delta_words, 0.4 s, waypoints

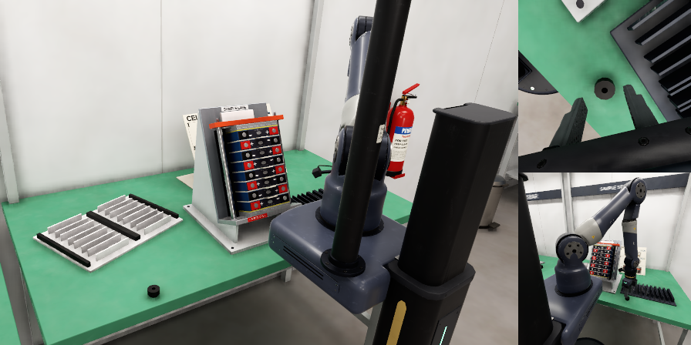R 308 649 1223, 0 100 0, -29 0 96, 49. Base. Camera 704, 3 40 92, 100 -8 0

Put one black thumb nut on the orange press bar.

R left 3 down 39 away 1 ccw 9 close 10 B500500500
